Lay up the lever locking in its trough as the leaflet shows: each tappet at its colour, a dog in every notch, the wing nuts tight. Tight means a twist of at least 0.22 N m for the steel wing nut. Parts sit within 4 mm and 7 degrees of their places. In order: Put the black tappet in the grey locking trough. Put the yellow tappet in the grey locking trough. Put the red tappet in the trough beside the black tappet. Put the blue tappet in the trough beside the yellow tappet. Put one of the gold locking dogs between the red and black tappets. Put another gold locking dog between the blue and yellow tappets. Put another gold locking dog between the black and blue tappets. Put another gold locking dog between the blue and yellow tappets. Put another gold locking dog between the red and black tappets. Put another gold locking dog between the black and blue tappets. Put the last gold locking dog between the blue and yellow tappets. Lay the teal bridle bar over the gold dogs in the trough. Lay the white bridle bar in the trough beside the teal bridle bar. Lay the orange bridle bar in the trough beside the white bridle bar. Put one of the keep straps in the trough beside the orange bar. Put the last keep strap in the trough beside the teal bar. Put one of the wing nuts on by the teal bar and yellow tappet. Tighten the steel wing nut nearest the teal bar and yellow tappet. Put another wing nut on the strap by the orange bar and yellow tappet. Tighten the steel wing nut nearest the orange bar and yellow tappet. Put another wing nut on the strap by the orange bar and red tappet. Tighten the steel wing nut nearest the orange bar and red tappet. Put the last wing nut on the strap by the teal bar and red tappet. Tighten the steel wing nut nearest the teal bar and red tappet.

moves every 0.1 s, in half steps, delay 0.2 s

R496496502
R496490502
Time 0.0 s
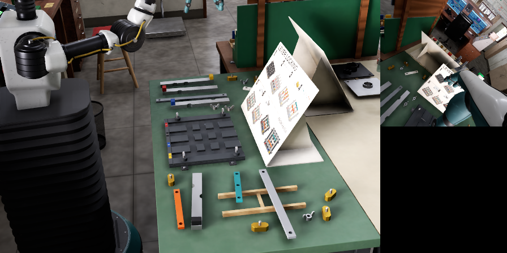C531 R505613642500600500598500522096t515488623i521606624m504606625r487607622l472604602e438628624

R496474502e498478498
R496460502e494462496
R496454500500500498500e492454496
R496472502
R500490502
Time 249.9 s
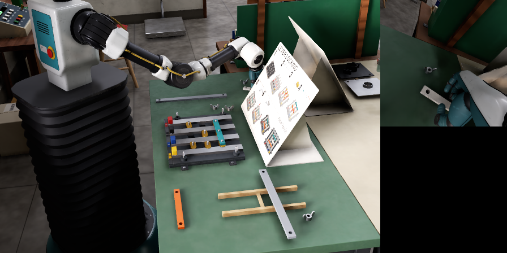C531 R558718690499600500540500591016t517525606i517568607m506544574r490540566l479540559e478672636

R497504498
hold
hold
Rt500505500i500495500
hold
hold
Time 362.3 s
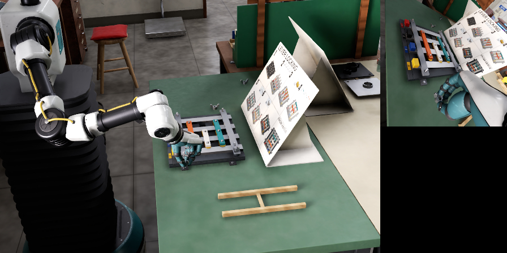C531 R486700536500600499559500581006t513536624i524560625m506554624r490543556l478542551e397662530

R491498575500452502500t505517494
R493498553500466500500i497486495
R496496528500482500500t505514496i497488496m500499500
R495496512500492500500t505511496i497489496m500500501
Rt505511497
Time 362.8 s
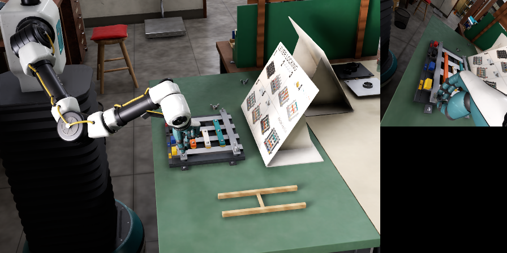C531 R484701556500600500516500599007t514536624i525559625m506555624r490543556l478542551e407671544

Rm500499500
hold
Rt504506498i499493497m500498498
Ri499493498
R500496502502500502500t503507498
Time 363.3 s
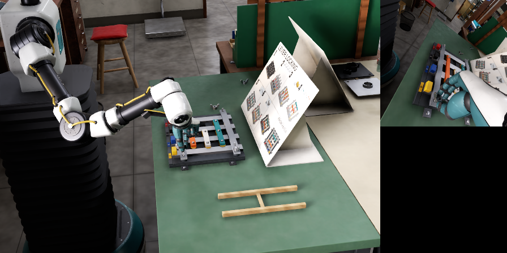C531 R484701557500600500515500599008t515535624i524560625m506555625r490543556l478542551e407671544

R506496504506500504500
R508500503
R506504504504500502500t502509497i498492497
R500506502t502511497i498491497m499498499
R498506500t502512496i498490496
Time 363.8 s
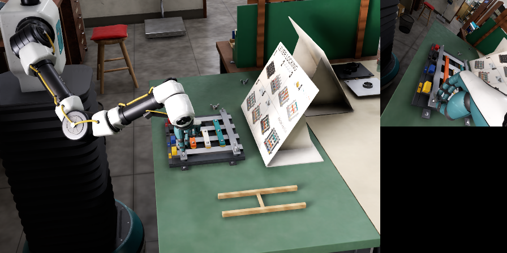C531 R485701557498600503515497599008t516534624i524560626m506553624r490543556l478542551e410670546

R498506500t502513497m500497499
Rt502513496
R500500504i498490497
R498498506
R494498506
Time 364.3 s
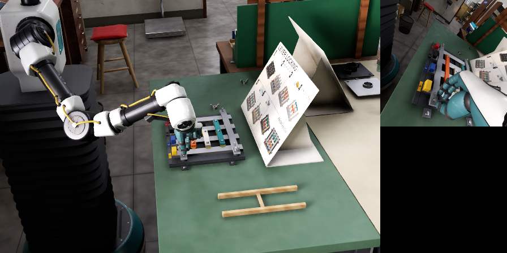C531 R485703557498600504515497599007t515534624i524560625m506553624r490543556l478542551e410671546

R492498503
R494498498
R498498498
R500500498
R500502500
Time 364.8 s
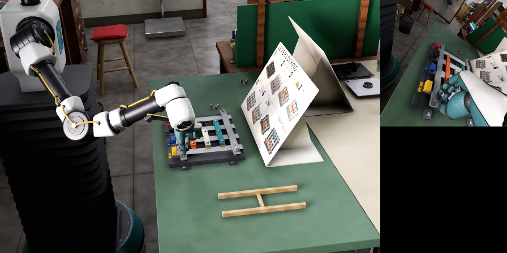C531 R485704557498600504515497599007t515535624i524560626m507553624r490543556l478542551e409671546

R498506502i498489496m499497498
R498496502t502515495i498487495m499496498
Rt503517494m499495497
R498492500i497487495
hold
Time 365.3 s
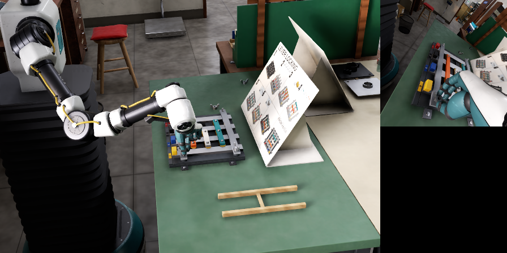C531 R485704557498600504515496599006t515535624i524560626m506553623r490543556l478542551e410671546

Rm500496498
hold
Ri498486495
R498492500
R498488500
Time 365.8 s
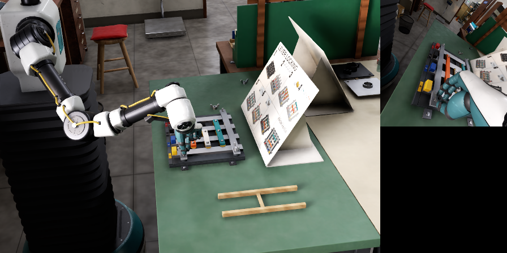C531 R485704557498600504515497599006t515535624i524560626m506552623r490543556l478542551e410671546

R498484500t502517494m500495498
R498484502t502513496i497488496m500497499
R498486502t502511496i497489496m500498499
hold
R498492502
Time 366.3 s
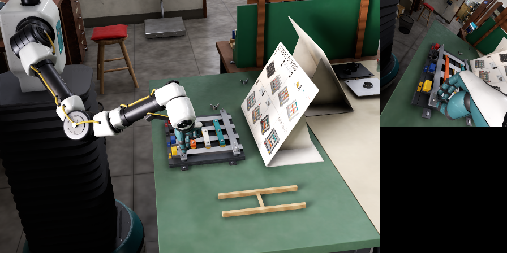C531 R485702557498600504515497599006t515535624i524559626m506553624r490543556l478542551e410670546

hold
hold
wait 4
R498498502
hold
hold
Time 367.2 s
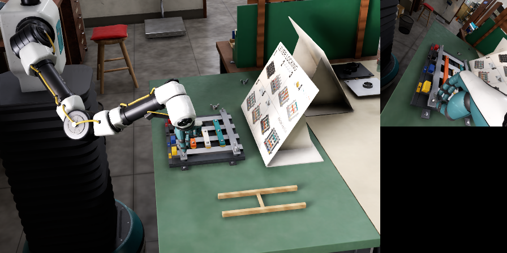C531 R485701557498600504515497599007t515534624i523559625m506552623r490543556l478542551e410670546

hold
R498496502498500502500
R498496502497500510500
R500496504497500516500
R500500504499500514500
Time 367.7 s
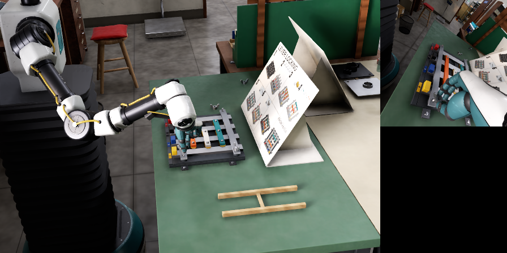C531 R485702557497600503515497599007t515534624i523559625m506552623r490543556l478542551e410670546

R498506504
R496508500
R496508500
hold
R498500504
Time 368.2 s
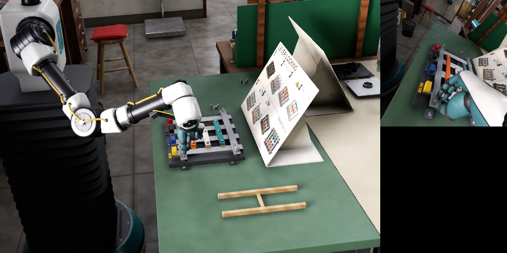C531 R485703557490599503515499599007t515534624i523559625m506552623r490543556l478542551e414670550

R498498506
R496498506
R494500502
hold
R498498498
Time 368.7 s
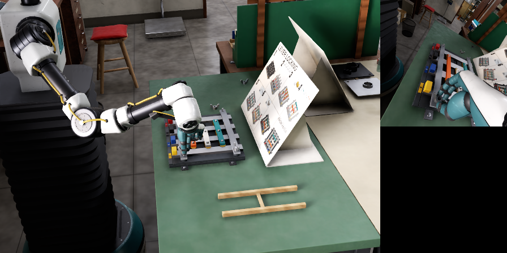C531 R485704558490599502515499599007t515534624i523559625m506552623r490543556l478542551e414671550

R500500498t503513496
R500502500t503515496i499489496m499498499
R498504500t503517495i498487496m499497499
R498506500i498487495m499496498
R496506500t503511497i498489496m500498499
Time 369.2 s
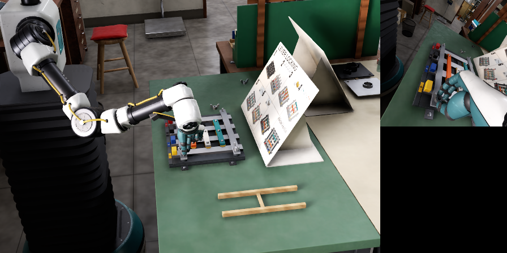C531 R485705558490599503515499599007t515535624i524559625m506553623r490543556l478542551e414670550

R496506500
R498496502t503513495i498487495m500496498
R496496500t503515495i497487495
R496496500
R496496500
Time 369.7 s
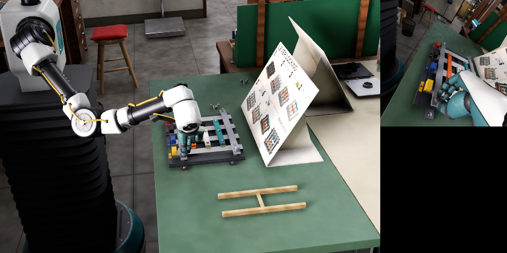C531 R485706558490599502515499599006t515535624i525560626m506553623r490543556l478542551e414671551

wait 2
R496496504498500498500t503512496i498489496
R495496508498500496500t501505499i499495499m500499500
R495496516497500492500t500499500i500501500m500501500
R492494527497500488500t500498500i500503500m500503500
R486494537497502486500t501497499i500506500m500506500
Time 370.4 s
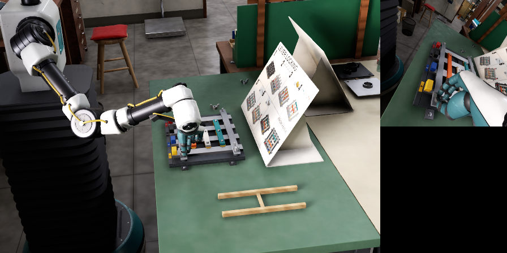C531 R485706558491600502515500599007t514534624i524559625m506553623r490543556l478542551e413671550

R481494541499504488500t502491499i500514500m500517501r500498503l500500502
R481496539501506492500t505481498i500523500m500527502r500497504l500499503
R484496535502508496500t508485498i500519500m500524502r500498506l501498506
R492496531502508500500t509491499m500515501
R500496524500508500500t504496499r500500503l500500503
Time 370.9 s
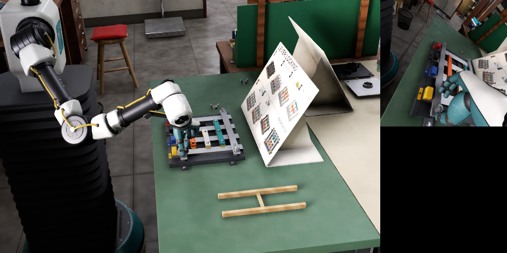C531 R483705564500600499517501598045t509511624i524573626m506569625r490541558l478541552e406675547

R507498520500508500500t500503501m501502500r500500502l500500502
R511498519500508500500t498506501r500500502l500500502
R517496517500508500500t497509502r500500502l501499502
R521496515500508500500t496510501r500500502l500500501
R525498508500506498500t495511501l500500501
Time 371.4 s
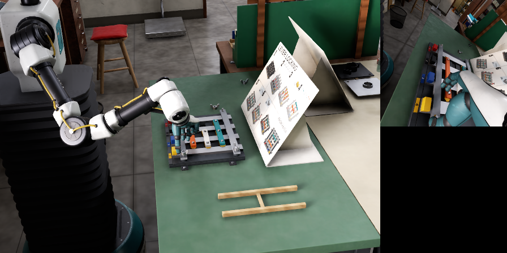C531 R484705569500600500525500597067t518502624i523584626m507584625r490540564l478540558e405678551

R526498500502506498500t492510500r500500501l500500501
R526498492502506498500t489509500
R525498486500506498500t486507499
R517498481500506498500t489503499
R511498477500506500500t491500499
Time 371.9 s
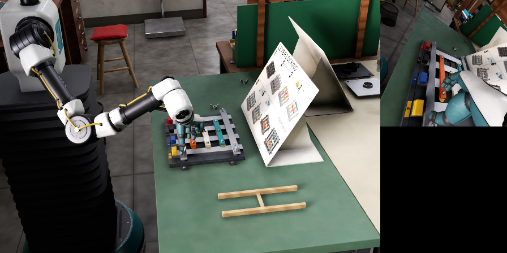C531 R488705570500600500531500595056t520513625i523584626m507584625r490540566l478539560e408678553

R500496476500508500500t494496499
R495496478500508500500t497494499
R485496481498508498500t500492500
R481498485500506500500t502492500
R477496491500506500500t504492501
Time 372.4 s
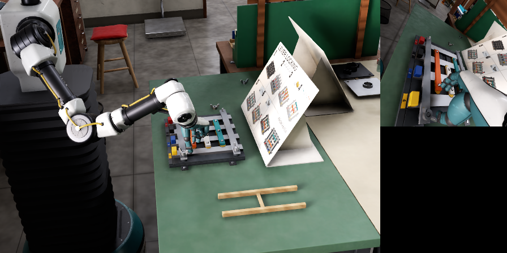C531 R491706565500600500537500593053t508516623i523584626m507584625r490540566l479539560e408676550

R478496497500508500500t505492500
R478496505500508500500t506493500
R479498513500508500500t506494500
R483498519500508500500t506497501
R487496523500508500500t507499501
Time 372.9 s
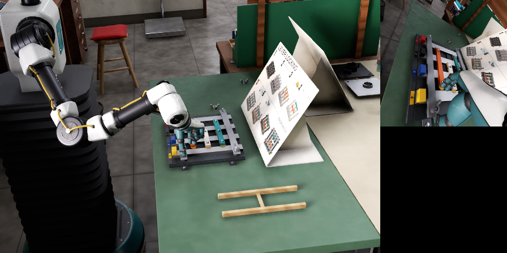C531 R487706563500600500542500591061t511508624i523584626m507584625r490540566l479539560e402676546

R496496524500508500500
R504496524500508500500t507503501
R509496521500508500500t505505500
R515496521502508500500t504507500
R519496515502508500500t503508500
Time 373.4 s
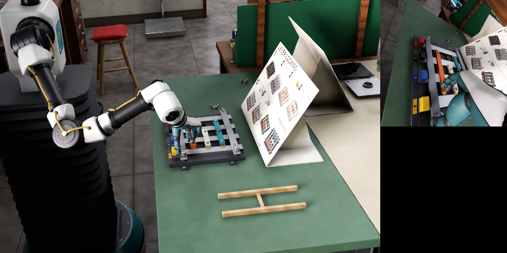C531 R485706567500600499548501588067t516502624i523584626m507584625r490540566l479539560e400679547

R523496511500508500500t501509500
R526496502500508498500t498510500
R526496496500508498500t495510500
R523496486500508498500t493509500
R519496481500508498500t491507500
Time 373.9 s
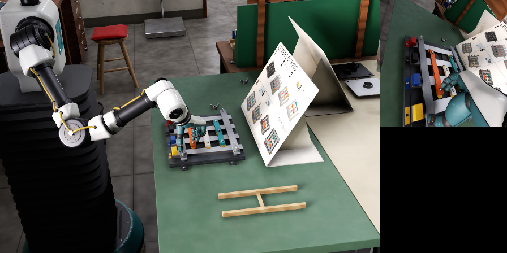C531 R489706569499600500554500584063t523506624i523584626m507584625r490540566l479539560e403680551

R513496477500506498500t490504500
R504498476498506500500t489501500
R498498476498506500500t489498500
R491498479500508500500t493495500
R483498483500508498500t496493500
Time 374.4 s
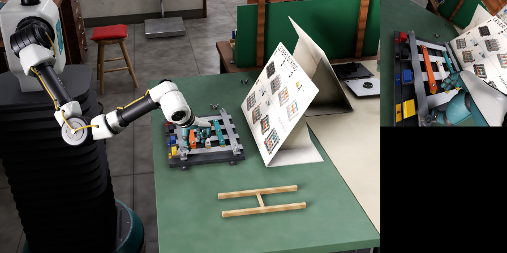C531 R493706565500600500559500581052t516518624i523584626m507584625r490540566l479539560e405678551

R479496485500508500500t498492500
R478498495500506500500t500491500
R478498501500506500500t502491500
Rt504493500
R490496503t506494500
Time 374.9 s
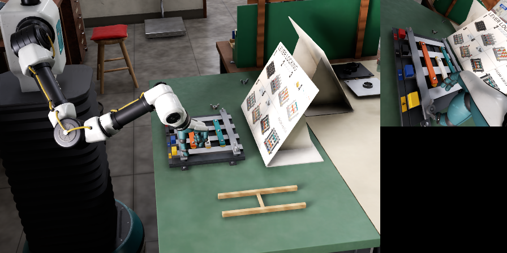C531 R490706561500600500564500577057t509513624i523584626m507584625r490540566l479539560e400677545

Rt506496500
Rt506498500
Rt506499500
R494496506500502500500t506500500
R491496511500506500500t505501500
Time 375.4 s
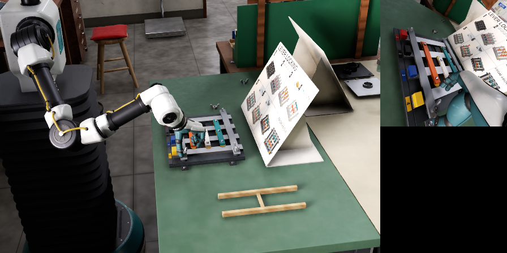C531 R488706561500600500565500576063t512506624i523584626m507584625r490540566l479539560e398677544

R489496517500508500500t504502500
R491496521500508500500t504503500
R496496524500508500500t504503501
R504496524500508500500t504504501
R509496521500508500500
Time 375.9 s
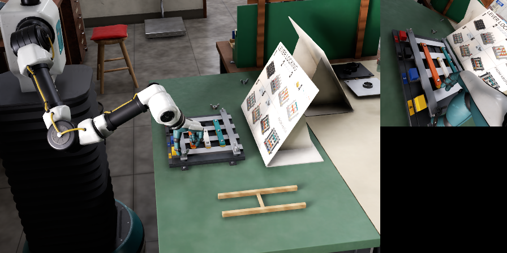C531 R487706563500600500568500573063t515506624i523584626m507584625r490540566l479539560e396678544

R515496519500508500500t503506500
R521496513500510500500t502508500
R522496507500508500500
R524496498500508498500t499509500
R524494492500508498500t496509500
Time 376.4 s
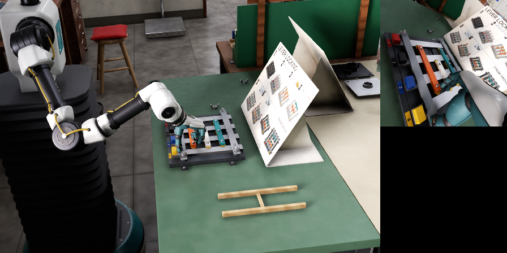C531 R489706567499600500573500568064t519505624i523584626m507584625r490540566l479539560e398682549

R521496485500508498500
R517496479498508500500t492506500
R510496475498508500500t492504499
R504496476498508498500t491502499
R496498474500506498500t492498499
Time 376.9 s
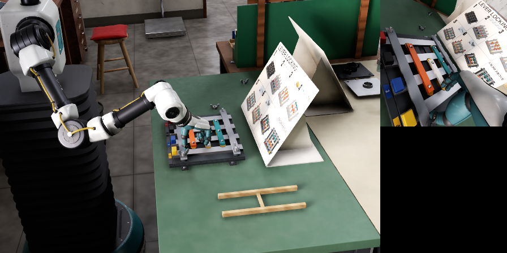C531 R494706565500600500578500563056t521513625i523584626m507584625r490540566l479539560e402681552

R486498477500506500500t494495500
R481498481500506500500t495493500
R477496487500508500500t497492500
R476498496500508500500t499491500
R478496501500508500500t501491500
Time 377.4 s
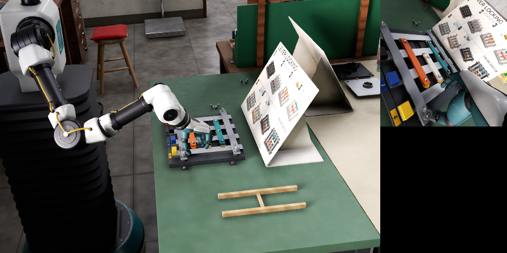C531 R493706560500600500582500558053t511516624i523584626m507584625r490540566l479539560e397679546

R479498509500508500500t502492500
R483496515500508500500t504493500
R487496519500508500500t505495501
R495496522500508500500t506497501
R501496522500508500500t507499501
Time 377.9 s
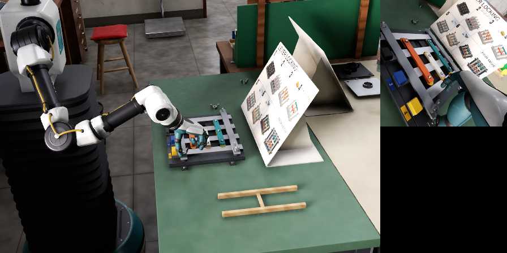C531 R489706560500600500585500553062t510508624i523584626m507584625r490540566l479539560e393680544

R509496521500508500500t507501500
R513496519500508500500t507503500
R517498515500508500500t506505500
R521496509500508500500t505507501
R524496502500508498500t503509501
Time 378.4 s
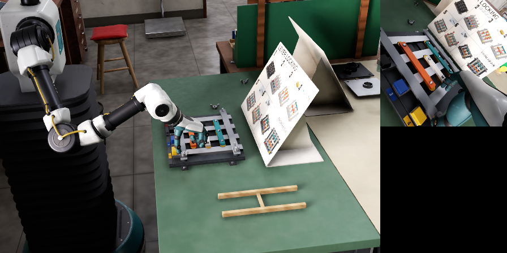C531 R490706564500600500588500547067t514502624i523584626m507584625r490540566l479539560e394683549

R524496494500508498500t501511501
R521496489498508498500t499512500
R517496481498508500500t495511500
R513496477500508500500t493509499
R506496474500506498500t491506499
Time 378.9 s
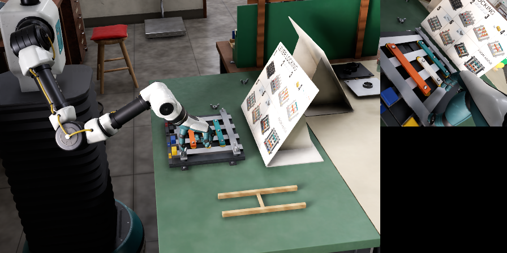C531 R495706564500600500591500541062t523507625i523584626m507584625r490540566l479539560e399684554

R498496474500506498500t491504499
R490496477498506498500t491501500
R485496481498508500500t492497500
R479496485498508500500t494494500
R477496489500508500500t496492500
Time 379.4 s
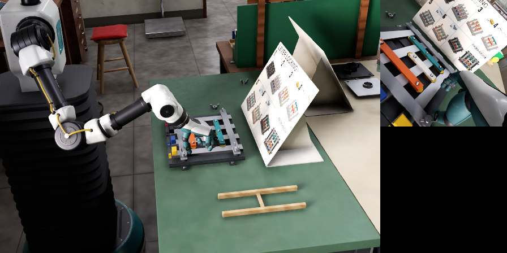C531 R496706559500600500594500535051t516518624i523584626m507584625r490540566l479539560e398683551

R476496498500506500500t498491500
R476498506500506500500t500490501
R481498513500508500500t501491501
R485496519500508500500t503492500
R493496522500508500500t504495500
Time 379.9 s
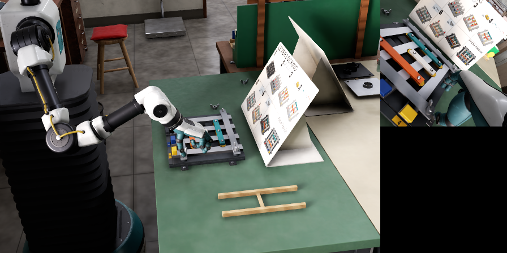C531 R491706557500600500596500529056t510513624i523584626m507584625r490540566l479539560e393682546

R500496524500508500500t506496500
R501496518t506498500
R501496512t507500500
Rt508502500
Rt509503501
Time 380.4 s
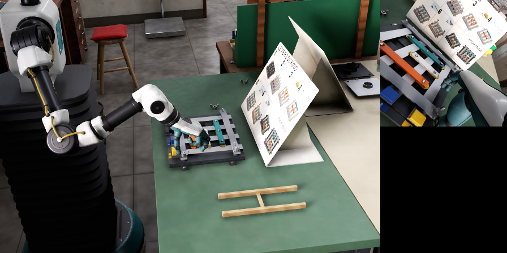C531 R490706561500600500597500523064t510505624i523584626m507584625r490540566l479539560e392685550

Rt507504501
Rt507504501
R498496504t504501500i500496500m500495500
R494496500t501501500i500489500m500488500
R486496497i500488500m500488500
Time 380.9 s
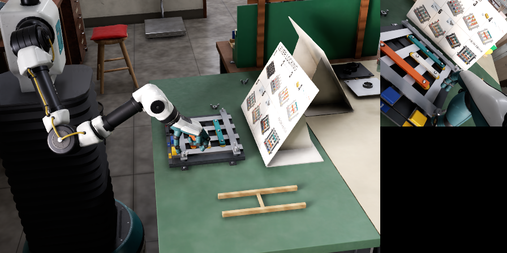C531 R490706561499600500597501523064t515505624i523584626m507584625r490540566l479539560e392685551

R475494492t500501500i500488500m500487500
R467494488500502500500i500487500m500487500
R471496488500508500500t500503500i500496500m500498500
R480496493500516498500t500511500i500497499m499498499r500500499l500500499
R490496499500528500500i500495500m500496500r500500501l501500500
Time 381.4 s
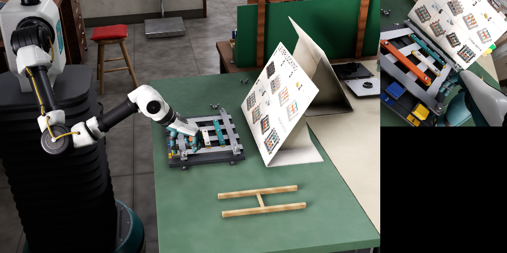C531 R486706560500600500597500523047t515506624i524569626m507567626r490540566l479539560e388683545

R496496502500538500500t500514500i500495500m500495500r500500501
R500498504500542500500t500513500m500500499r500500501
R500498502498544500500t500513500i500498500m500501499
R500498500498544500500m499497499
R500496500498546500500t500504499i500496499m499493499r500500498l500500499
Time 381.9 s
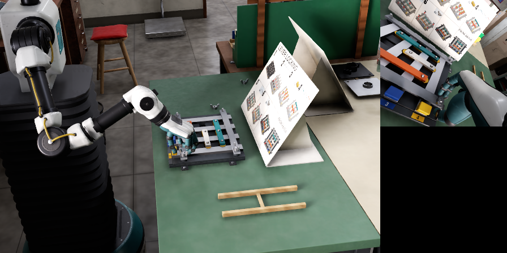C531 R484706559500600500600500500027t515521624i524562626m507565626r490540567l479539560e385687549

R500496500500544500500t501508497i499493498m499489497r500500497l500500497
R500498500500544502500t501510496i499493497m499489496
R500498498500544502500t502511496i499494497m499489495r500500497
R498496500498546500500t502510497i499496498m499489495r500500497l501500497
R498496500498546500500
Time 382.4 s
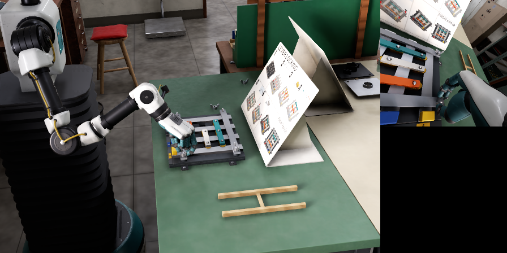C531 R484706559500600501593500464014t515531623i523555624m506563626r490540564l479539557e390693563

R498496500498544500500t503512497i499496500m499487496r500500497
R498496500500544500500r500500497l500500498
R498496500500546500500t505512497m499486495l500500498
R498496498500546502500i500498499m499487495r500501497l500500498
R496498498498544502500t507510497i500499499m499488495l500501498
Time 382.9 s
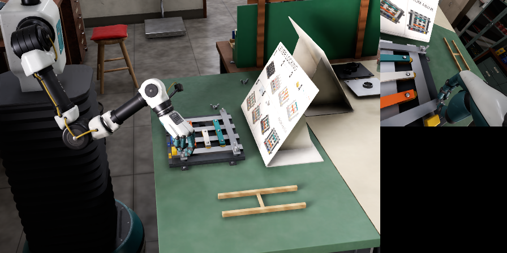C531 R485706559500600500574500433011t513531623i522551623m507563626r490540560l479539554e396695576

R496498500498536500500t508508498i501501500m499489495
R496498500498526500500t508507499m498490496r499501499
R498496502500498500500t505510498i501504501m498492496l500501499
Rr499501499
R496496500r500501499
